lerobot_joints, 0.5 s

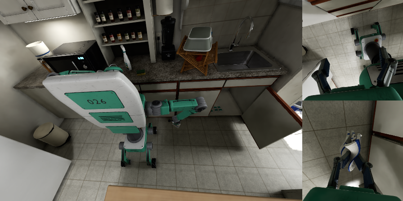R joints 79 82 21 124 -11 44 -146, 178 -495 344, 32 -10 -94, 89 -29 34, 9. L joints 153 43 67 137 -42 -77 79, 244 190 860, 0 0 -100, 0 -100 0, 116. Torso joints 26. Base. Camera -515 -358 1581, 66 12 -75, 5 -99 -12
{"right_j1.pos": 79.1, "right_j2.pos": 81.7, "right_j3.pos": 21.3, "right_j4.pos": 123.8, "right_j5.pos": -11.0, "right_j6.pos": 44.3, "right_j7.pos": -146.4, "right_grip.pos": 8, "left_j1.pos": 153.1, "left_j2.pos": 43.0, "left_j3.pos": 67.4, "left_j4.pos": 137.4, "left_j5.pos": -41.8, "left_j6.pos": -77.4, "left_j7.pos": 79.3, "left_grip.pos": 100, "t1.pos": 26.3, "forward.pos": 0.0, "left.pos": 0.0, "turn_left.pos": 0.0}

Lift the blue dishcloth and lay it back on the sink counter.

{"right_j1.pos": 79.3, "right_j2.pos": 81.7, "right_j3.pos": 21.2, "right_j4.pos": 123.6, "right_j5.pos": -10.6, "right_j6.pos": 43.9, "right_j7.pos": -146.5, "right_grip.pos": 4, "left_j1.pos": 153.1, "left_j2.pos": 42.8, "left_j3.pos": 67.5, "left_j4.pos": 137.3, "left_j5.pos": -41.8, "left_j6.pos": -77.4, "left_j7.pos": 79.3, "left_grip.pos": 100, "t1.pos": 26.4, "forward.pos": -10.5, "left.pos": 152.2, "turn_left.pos": -0.5}
